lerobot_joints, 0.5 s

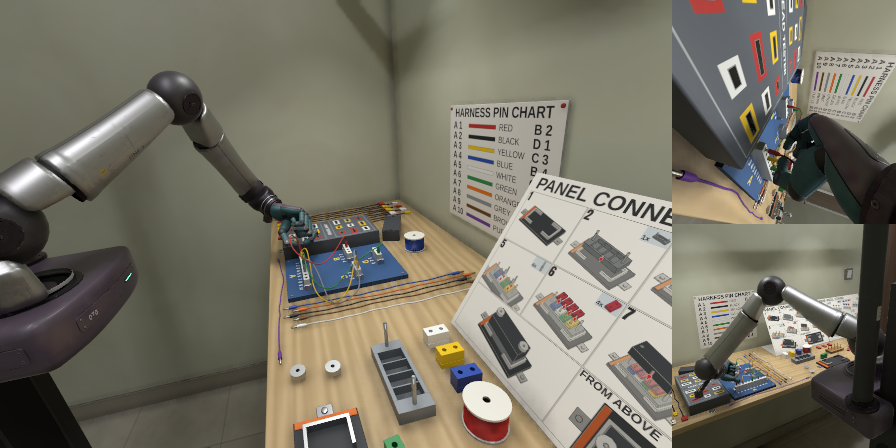R joints -41 63 21 78 -78 86 77, 487 285 66, 0 -79 -61, 100 0 0, 4, tips 17 33 106, 18 61 108, 7 43 71, -10 40 61, -22 40 55. Torso joints 663. Base. Camera 482 -495 405, 13 93 -35, 98 -18 -12
{"j1.pos": -41.4, "j2.pos": 63.1, "j3.pos": 20.8, "j4.pos": 77.9, "j5.pos": -78.1, "j6.pos": 86.0, "j7.pos": 77.2, "grip.pos": 4, "thumb_x.pos": 17.4, "thumb_y.pos": 33.2, "thumb_z.pos": 106.3, "index_x.pos": 17.9, "index_y.pos": 61.5, "index_z.pos": 107.8, "middle_x.pos": 6.6, "middle_y.pos": 42.5, "middle_z.pos": 70.8, "ring_x.pos": -10.1, "ring_y.pos": 40.2, "ring_z.pos": 61.3, "little_x.pos": -21.9, "little_y.pos": 39.7, "little_z.pos": 54.8, "t1.pos": 663.5, "forward.pos": 0.0, "left.pos": 0.0, "turn_left.pos": 0.0}

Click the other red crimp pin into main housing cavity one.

{"j1.pos": -40.6, "j2.pos": 63.1, "j3.pos": 21.9, "j4.pos": 78.0, "j5.pos": -78.7, "j6.pos": 86.2, "j7.pos": 77.3, "grip.pos": 0, "thumb_x.pos": 17.4, "thumb_y.pos": 38.2, "thumb_z.pos": 106.4, "index_x.pos": 18.7, "index_y.pos": 52.3, "index_z.pos": 108.0, "middle_x.pos": 6.6, "middle_y.pos": 43.7, "middle_z.pos": 74.0, "ring_x.pos": -10.0, "ring_y.pos": 40.2, "ring_z.pos": 66.1, "little_x.pos": -21.1, "little_y.pos": 39.2, "little_z.pos": 59.4, "t1.pos": 663.5, "forward.pos": 0.1, "left.pos": -0.1, "turn_left.pos": 0.0}
